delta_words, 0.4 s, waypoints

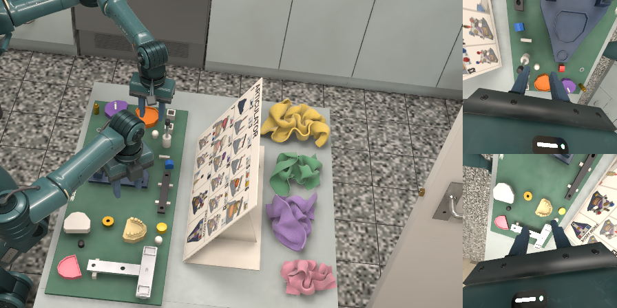R -108 1354 1070, 0 100 0, 84 0 55, 44. L -72 1410 1372, 0 100 0, -98 0 20, 40. Base. Camera 1543, 8 75 66, 99 -10 0

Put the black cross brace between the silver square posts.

R right 37 down 26 away 50 cw 16 L right 4 down 5 away 21 ccw 28 B500500500
